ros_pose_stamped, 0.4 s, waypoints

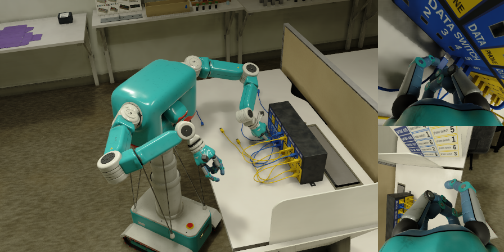R 531 -336 1023, 64 0 -77, -77 0 -64, 0, tips 0 18 96, 19 0 123, 0 -16 67, -18 0 123. L 489 289 755, 46 41 -79, 60 52 61, 0, tips 0 -18 96, 12 0 121, 0 16 67, -12 0 121. Base. Camera 1042 -1275 2014, -45 68 -58, 85 52 -7
right_pose: {position: {x: 0.5314, y: -0.3359, z: 1.0233}, orientation: {x: -0.664, y: 0.665, z: -0.243, w: 0.240}}
right_gripper: {position: 0.0000}
right_thumb: {thumb_x: 0.0000, thumb_y: 0.0179, thumb_z: 0.0956}
right_index: {index_x: 0.0185, index_y: 0.0000, index_z: 0.1233}
right_middle: {middle_x: 0.0000, middle_y: -0.0159, middle_z: 0.0675}
right_ring: {ring_x: -0.0182, ring_y: 0.0000, ring_z: 0.1234}
left_pose: {position: {x: 0.4895, y: 0.2885, z: 0.7552}, orientation: {x: 0.391, y: 0.861, z: 0.297, w: 0.132}}
left_gripper: {position: 0.0000}
left_thumb: {thumb_x: 0.0000, thumb_y: -0.0179, thumb_z: 0.0955}
left_index: {index_x: 0.0117, index_y: 0.0000, index_z: 0.1211}
left_middle: {middle_x: 0.0000, middle_y: 0.0161, middle_z: 0.0671}
left_ring: {ring_x: -0.0116, ring_y: 0.0000, ring_z: 0.1212}
base: {forward: 0.0000, left: 0.0000, turn_left: 0.000}

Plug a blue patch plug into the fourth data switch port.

right_pose: {position: {x: 0.5308, y: -0.3357, z: 1.0231}, orientation: {x: -0.662, y: 0.669, z: -0.241, w: 0.234}}
right_thumb: {thumb_x: 0.0000, thumb_y: 0.0238, thumb_z: 0.0855}
right_index: {index_x: 0.0183, index_y: 0.0000, index_z: 0.1233}
right_middle: {middle_x: 0.0000, middle_y: -0.0169, middle_z: 0.0763}
right_ring: {ring_x: -0.0181, ring_y: 0.0000, ring_z: 0.1235}
left_pose: {position: {x: 0.4995, y: 0.2979, z: 0.7562}, orientation: {x: 0.392, y: 0.861, z: 0.298, w: 0.131}}
left_thumb: {thumb_x: 0.0000, thumb_y: -0.0238, thumb_z: 0.0842}
left_index: {index_x: -0.0019, index_y: 0.0000, index_z: 0.1132}
left_middle: {middle_x: 0.0000, middle_y: 0.0164, middle_z: 0.0763}
left_ring: {ring_x: 0.0021, ring_y: 0.0000, ring_z: 0.1134}
base: {forward: 0.0000, left: 0.0000, turn_left: 0.001}
